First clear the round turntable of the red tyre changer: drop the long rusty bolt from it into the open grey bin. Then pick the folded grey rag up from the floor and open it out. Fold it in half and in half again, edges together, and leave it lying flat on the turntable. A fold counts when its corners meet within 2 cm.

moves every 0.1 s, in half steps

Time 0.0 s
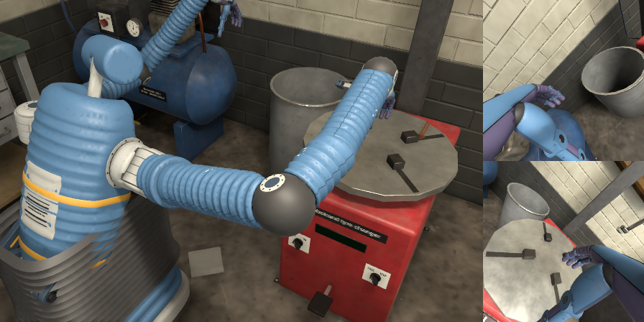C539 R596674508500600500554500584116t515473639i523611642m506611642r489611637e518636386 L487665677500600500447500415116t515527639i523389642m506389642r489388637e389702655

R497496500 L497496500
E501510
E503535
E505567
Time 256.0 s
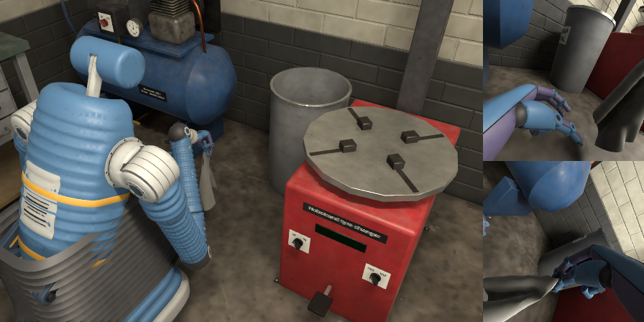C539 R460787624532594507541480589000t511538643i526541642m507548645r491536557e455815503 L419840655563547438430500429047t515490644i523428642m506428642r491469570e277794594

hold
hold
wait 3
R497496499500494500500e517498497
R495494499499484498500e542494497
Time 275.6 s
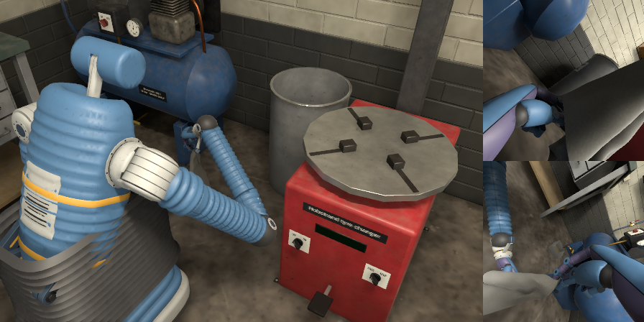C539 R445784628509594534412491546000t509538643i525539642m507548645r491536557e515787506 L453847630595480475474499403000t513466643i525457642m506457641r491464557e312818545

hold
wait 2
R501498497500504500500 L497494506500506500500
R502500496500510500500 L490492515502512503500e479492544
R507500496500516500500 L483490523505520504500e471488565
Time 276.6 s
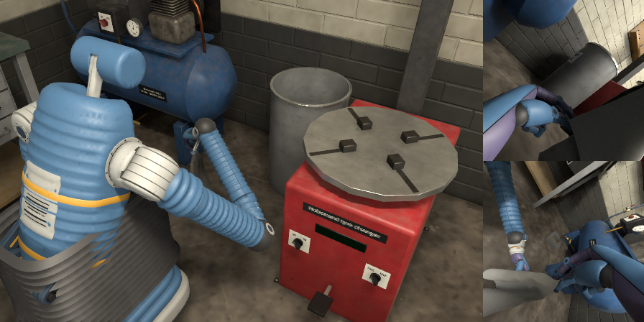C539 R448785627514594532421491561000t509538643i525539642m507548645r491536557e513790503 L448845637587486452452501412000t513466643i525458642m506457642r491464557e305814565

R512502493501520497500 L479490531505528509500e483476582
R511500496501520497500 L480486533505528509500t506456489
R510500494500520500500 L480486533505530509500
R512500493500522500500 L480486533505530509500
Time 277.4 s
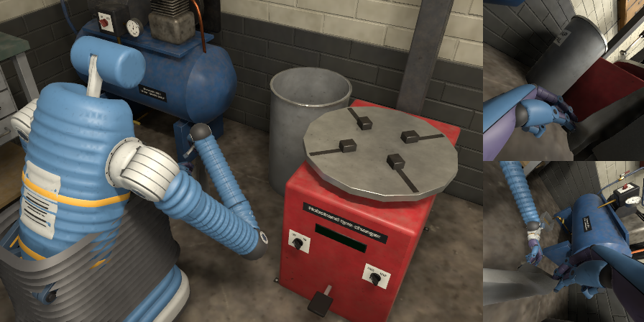C539 R453787624524593527443491582000t510539643i525539642m507548645r491536557e507796498 L439841647566505425425499434000t513465643i525457643m507457642r491464557e299802597

R511508496500522500500 L483474510521508520500
R512510497500522500500 L482478508521508520500e456454551
R513510499500520500500 L483480507519508521500e462454550
R511504498 L489484504512504514500e477470532
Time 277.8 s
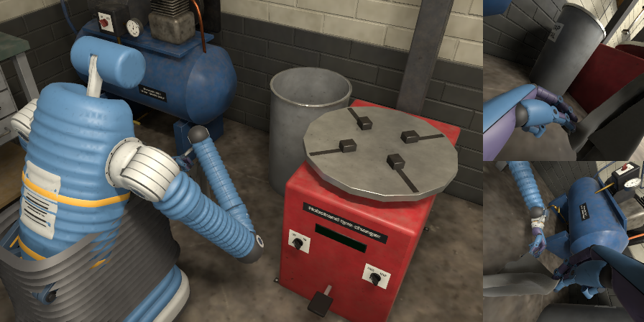C539 R456790624527594522456491589000t510539643i525539642m507548645r491536557e503799496 L435839649559526424421497438000t513465643i525457643m507457642r491464557e290793607

R503500498501504497500
R502498499501502497500
hold
hold
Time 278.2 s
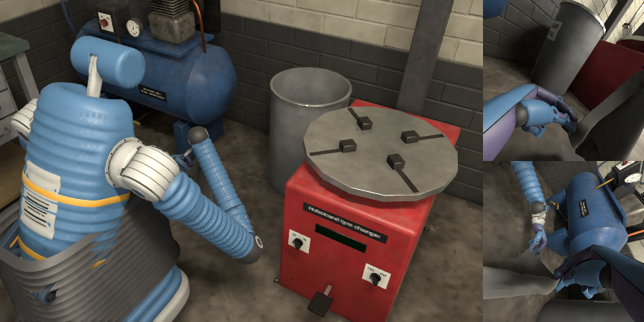C539 R456790624528593522458492590000t510539643i525539642m507548645r491536557e502799496 L435838649558528424421497439000t513465643i525457643m507457642r491464557e289791608

R499496498
hold
L500496500
R499496498
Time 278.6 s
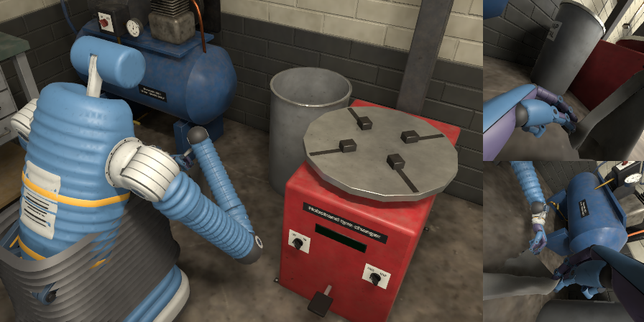C539 R456790624528593522458492590000t510539643i525539642m507548645r491536557e502799496 L435838649558528424421497439000t513465643i525457643m507457642r491464557e289791608

hold
hold
hold
hold
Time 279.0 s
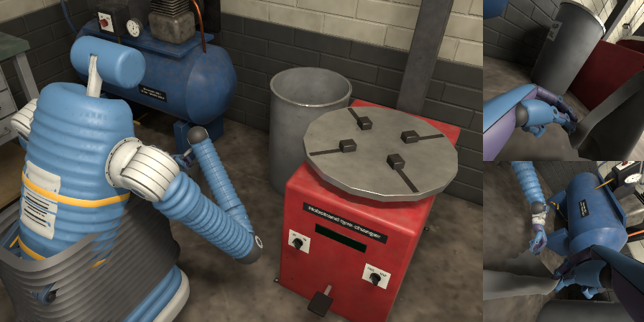C539 R456790624528593522458492590000t510539643i525539642m507548645r491536557e502799496 L435838649558528424421497439000t513465643i525457643m507457642r491464557e289791608

hold
hold
hold
hold
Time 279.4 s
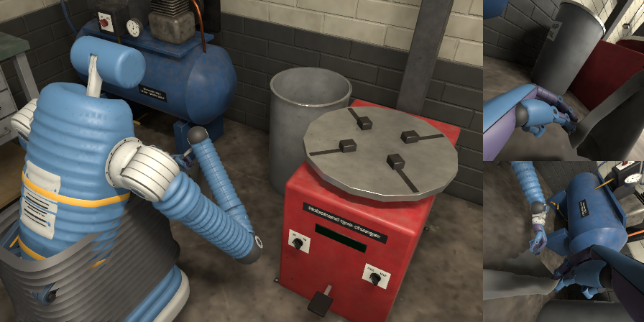C539 R456790624528593522458492590000t510539643i525539642m507548645r491536557e502799496 L435838649558528424421497439000t513465643i525457643m507457642r491464557e289791608

hold
hold
hold
hold
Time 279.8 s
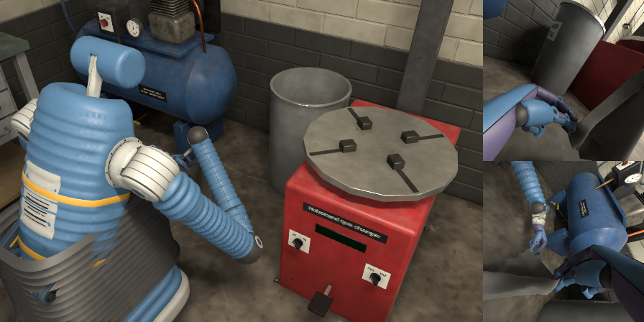C539 R456790624528593522458492590000t510539643i525539642m507548645r491536557e502799496 L435838649558528424421497439000t513465643i525457643m507457642r491464557e289791608

hold
hold
hold
hold
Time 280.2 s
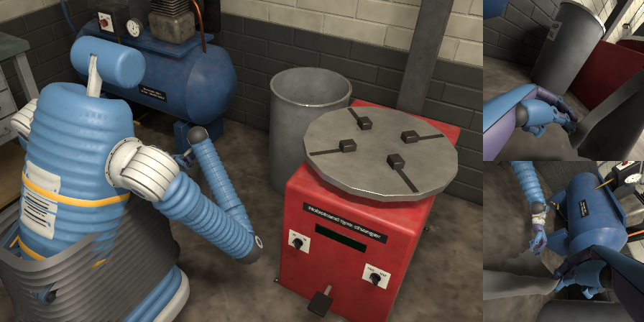C539 R456790624528593522458492590000t510539643i525539642m507548645r491536557e502799496 L435838649558528424421497439000t513465643i525457643m507457642r491464557e289791608

hold
hold
hold
Le510514485
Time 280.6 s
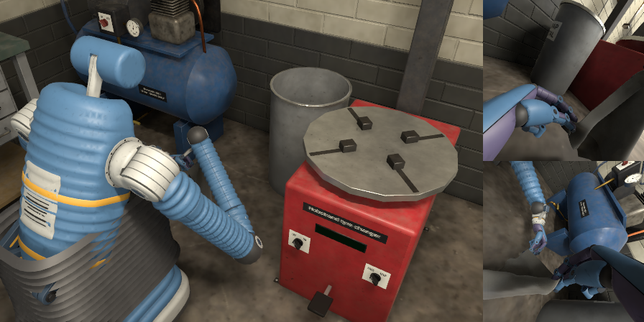C539 R456790624528593522458492590000t510539643i525539642m507548645r491536557e502799496 L435838649558528424421497439000t513465643i525457643m507457642r491464557e289791608

Le521532465
Le532544451
Le537544448
Le542542448
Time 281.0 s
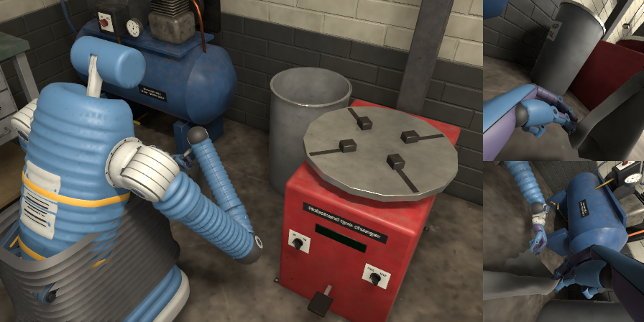C539 R456790624528593522458492590000t510539643i525539642m507548645r491536557e502799496 L435838649558528424421497439000t513465643i525457643m507457642r491464557e293799599

L502496499e546542448
R501498497 Le551542448
Le555540447
Le542528462
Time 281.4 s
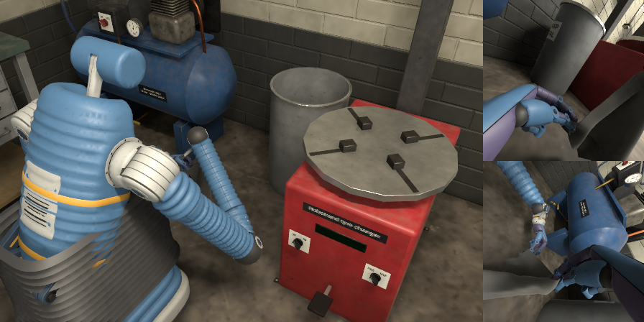C539 R456790623528593522458492590000t510539643i525539642m507548645r491536557e502799496 L435838649558528424421497439000t513465643i525457643m507457642r491464557e302807587

hold
hold
hold
hold
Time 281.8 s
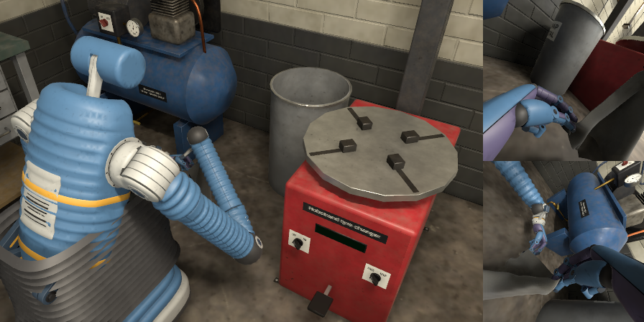C539 R456790623528593522458492590000t510539643i525539642m507548645r491536557e502799496 L435838649558528424421497439000t513465643i525457643m507457642r491464557e305808585

hold
hold
R502500499500504500500 L495492503505502504500
R504504500500508500500 L491486505510504510500
R506508499500514500500 L488478507513506515500
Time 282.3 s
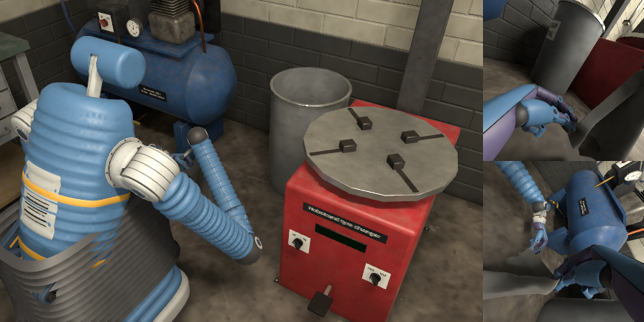C539 R457791623529593521460492591000t510539643i525539642m507548645r491536557e502800496 L434837650556533424420497440000t513465643i525457643m507457642r491464557e303807587

R508510498500518500500 L487474505517508518500
R511510498500518500500 L483474507518508520500
R513510499500518500500 L484476505519508521500
R515510498500518500500 L482474506519506521500i491519489
